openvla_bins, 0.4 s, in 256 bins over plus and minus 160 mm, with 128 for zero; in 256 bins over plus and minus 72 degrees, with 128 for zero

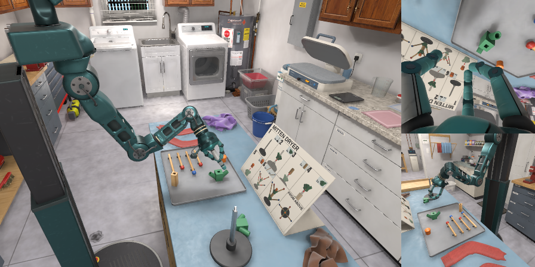R 85 112 1102, 49 68 54, -23 -50 83, 39, tips 0 -63 153, 9 5 152, -9 5 153. Base. Camera 834, 1 -85 -52

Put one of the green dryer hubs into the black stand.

127 145 186 128 130 130 67 128 128 128 128 128 128 128 128 128 128 128 128
